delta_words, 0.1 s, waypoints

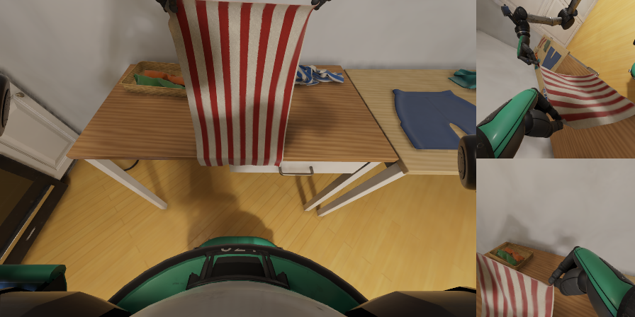R 152 93 421, -57 81 14, 0 -17 98, 0, tips 7 46 122, 18 41 122, 6 45 63, -10 43 56, -22 42 51. L -132 100 421, 0 95 31, -100 -1 3, 0, tips 14 -38 126, 17 -51 126, 7 -45 63, -10 -43 56, -22 -41 51. Base. Head 0 52. Camera 1306, 0 85 53, 100 0 0

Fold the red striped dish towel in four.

R right 4 down 22 away 19 tipaway 0t509514495i503489494m500499501r499500500l500500500 L right 2 down 22 away 20 tipaway 0 open 1t504477491i504520492m500500500r500501501l500500500 B500500500 E505497
